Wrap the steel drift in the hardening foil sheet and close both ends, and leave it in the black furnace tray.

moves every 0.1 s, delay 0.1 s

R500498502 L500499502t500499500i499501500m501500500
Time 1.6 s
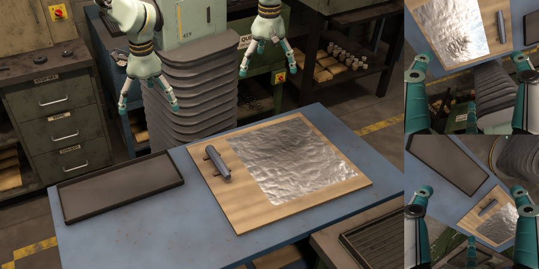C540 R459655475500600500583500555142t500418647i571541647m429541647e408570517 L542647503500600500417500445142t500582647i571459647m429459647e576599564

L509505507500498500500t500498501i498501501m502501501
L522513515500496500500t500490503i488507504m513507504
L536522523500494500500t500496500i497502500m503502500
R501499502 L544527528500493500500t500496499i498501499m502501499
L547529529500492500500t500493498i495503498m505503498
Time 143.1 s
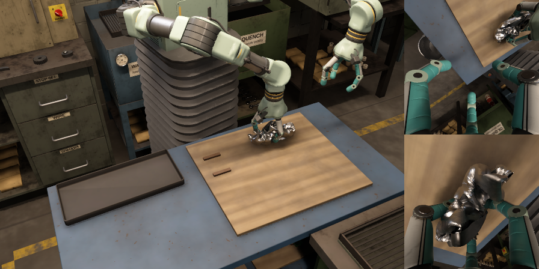C540 R552721514500600500461500592051t500466647i529517647m472516647e495622502 L607684535476597490411474463084t500550647i543475647m457475647e616627611

Rt500517494i483489493m517490493
Rt500512497i497495499m504495499
R499498500t500510498i502497502m498497502
Rt500508498i504498502m496498502
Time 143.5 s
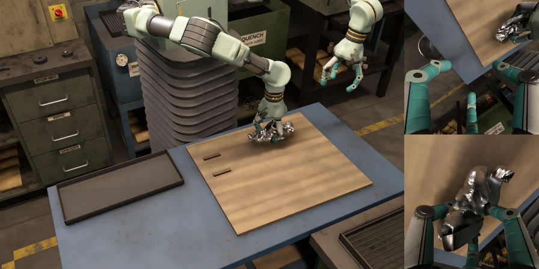C540 R552722514500600500461500592030t500468646i514513642m486513642e495623502 L607684535476597490411474463084t500550647i543475647m457475647e616627611

R499498500t500507499i505498502m495498502
hold
Rt500505499i505498501m495498501
Ri504498501m496498501
Ri504498501m496498501
Rt500504499
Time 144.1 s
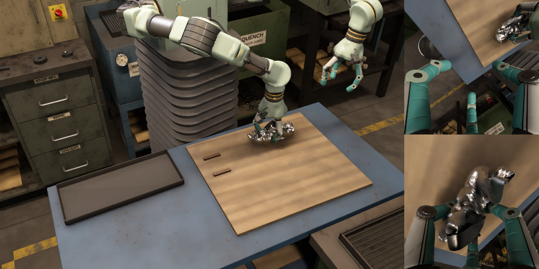C540 R552722514500600500461500592036t500470647i519515645m481515645e495622502 L607684535476597490411474463084t500550647i543475647m457475647e616627611

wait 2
Ri502498500m497498500
Rt500502499m498498500
Rt500507498i495494498m505494498
Rt500512496i488491495m511490495
Rt500518493i483487491m517487491
Ri485488492m515488492
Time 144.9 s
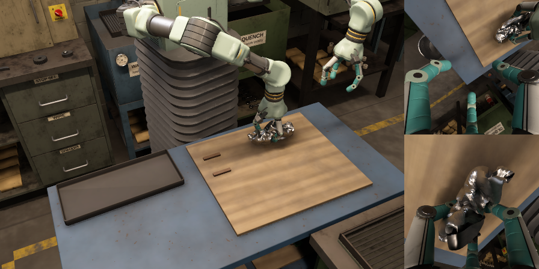C540 R552722514500600499461500592033t500469647i517514645m483514645e495622502 L607684535476597490411474463084t500550647i543475647m457475647e616627611

Rt500517494i491490494m510490494
R498497500t500515495i495491497m505491497
R498496501t500513496i498492498m502492498
R498494501t500512496i499493499m501493499
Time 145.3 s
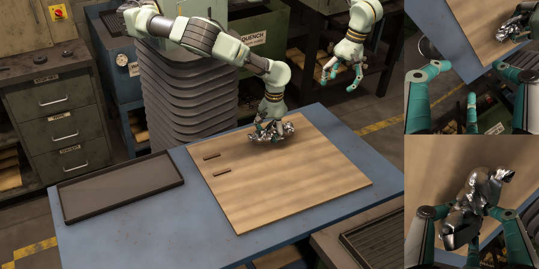C540 R552722514500600499461500592028t500469647i512513643m488513643e495623502 L607684535476597490411474463084t500550647i543475647m457475647e616627611

R498492501t500511497i501494500m499494500
R498490500t500510497i502495500m498495500
R498488500t500509497i503496500m498496500
R498487500t500508498i503496500m497496500
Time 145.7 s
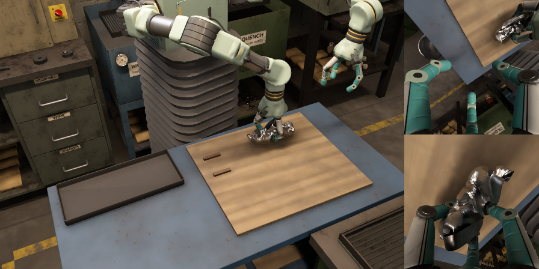C540 R552720514500600500461500592030t500469647i514513644m486513645e495622502 L607684535476597490411474463084t500550647i543475647m457475647e616627611

R498485500t500507499i503497501m497497501
R498485501i503497501
R498489501t500502499i503500501m497499501
Rt500501500i502500501
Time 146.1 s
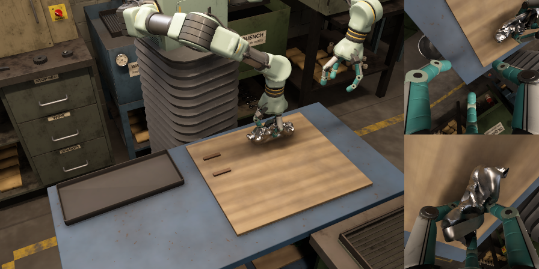C540 R552716514500600499461500592029t500474647i518511645m483511646e494619502 L607684535476597490411474463084t500550647i543475647m457475647e616626611

R499496501
hold
hold
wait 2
Rt500500499i501501500m498501500
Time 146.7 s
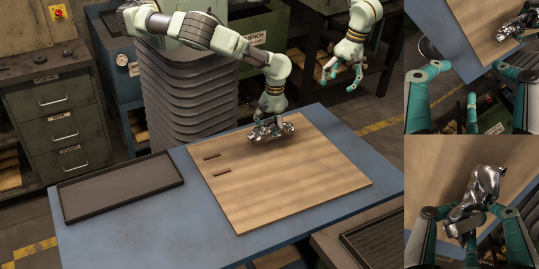C540 R552715514500600500461500592031t500474647i520511646m481511646e494618502 L607684535476597490411474463084t500550647i543475647m457475647e616627611

R498499501t500497499i504503500m495503500
Rt500495500i507504500m493504500
hold
hold
Rt500496500i504502500m496503500
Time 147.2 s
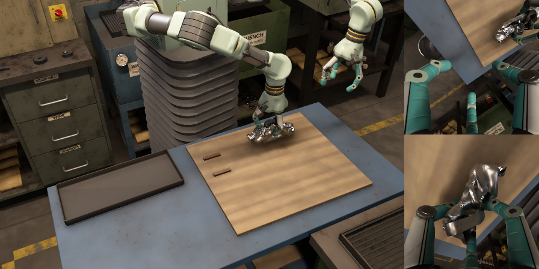C540 R552715514500600500461500592043t500470647i525515646m475514646e494618502 L607684535476597490411474463084t500550647i543475647m457475647e616627611

Rt500495500i505503500m495503500
R499499501
hold
Rt500496500i503502500m496502500
